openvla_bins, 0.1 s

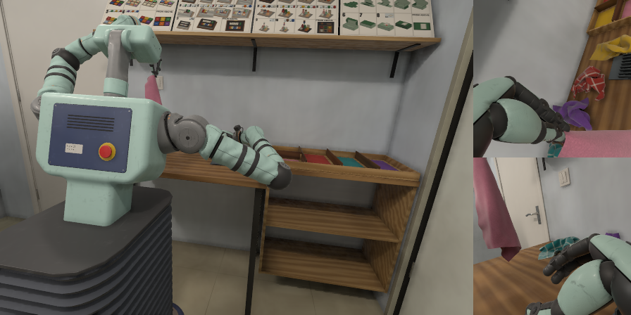R -118 -72 1049, -89 44 -6, -32 -54 78, 34, tips 13 16 105, 18 62 105, 3 63 105. L -367 -372 1043, -10 92 38, -64 23 -73, 0, tips 11 -37 105, 19 -39 105, 4 -40 105. Base. Camera 1158, 6 -96 -27

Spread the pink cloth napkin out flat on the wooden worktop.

121 128 132 122 132 137 106 128 128 128 128 128 128 128 128 128 129 127 128 129 120 124 0 128 128 128 128 128 128 128 128 128 128 128 128
